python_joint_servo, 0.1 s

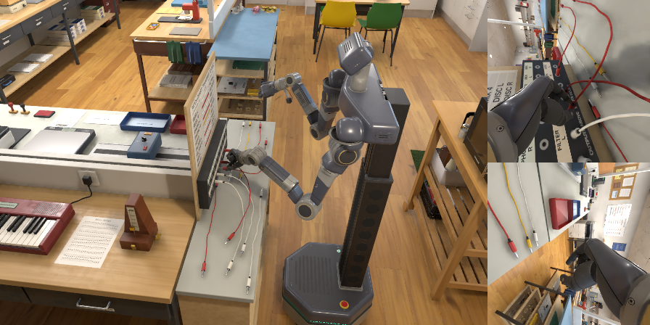R joints 74 30 -25 106 30 -78 -72, 426 -567 192, 23 -67 -70, 95 32 0, 12, tips 15 28 125, 15 66 125, 6 43 74, -10 40 66, -21 39 60. L joints 8 24 -34 95 27 -60 -73, 553 -8 103, 69 4 -72, -6 100 0, 0, tips 11 -36 124, 16 -59 125, 7 -45 63, -10 -42 56, -22 -42 51. Torso joints 663. Base. Camera 316 1390 1222, 9 -79 -61, -99 -11 -1
right.servo_j([1.285, 0.521, -0.430, 1.842, 0.527, -1.355, -1.252])
right.gripper.move(0.012)
right.move_thumb(0.015, 0.028, 0.125)
right.move_index(0.015, 0.066, 0.125)
right.move_middle(0.006, 0.043, 0.074)
right.move_ring(-0.010, 0.040, 0.066)
right.move_little(-0.021, 0.039, 0.060)
left.servo_j([0.131, 0.414, -0.589, 1.655, 0.475, -1.056, -1.267])
left.gripper.move(0.000)
left.move_thumb(0.011, -0.036, 0.124)
left.move_index(0.016, -0.059, 0.125)
left.move_middle(0.007, -0.045, 0.063)
left.move_ring(-0.010, -0.042, 0.056)
left.move_little(-0.022, -0.042, 0.051)
torso.move(0.663)
base.move(0.000, 0.000, 0.000)

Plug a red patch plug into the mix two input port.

right.move_middle(0.006, 0.044, 0.074)
right.move_little(-0.021, 0.039, 0.059)
left.servo_j([0.131, 0.415, -0.589, 1.652, 0.477, -1.054, -1.269])
left.move_thumb(0.015, -0.048, 0.120)
left.move_index(0.018, -0.048, 0.121)
left.move_ring(-0.011, -0.043, 0.056)
left.move_little(-0.021, -0.041, 0.051)
